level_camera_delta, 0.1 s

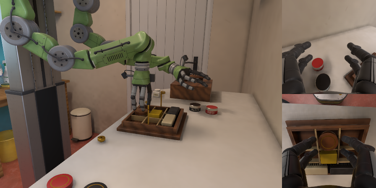R 4 263 795, 0 100 0, 31 0 95, 59, tips 19 -37 146, 18 38 147, -18 38 147, -18 -37 146. L 273 188 893, 59 28 -76, -79 0 -61, 86, tips 18 51 147, 18 -51 147, -18 -51 146, -18 50 147. Base. Camera 333, 0 26 97, 100 0 0

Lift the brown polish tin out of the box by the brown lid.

R500510499500500499499t500500500i500500500m500500500r500500500 L500500500500500500499t500500500i500500500m500499501r500500500 B500500500
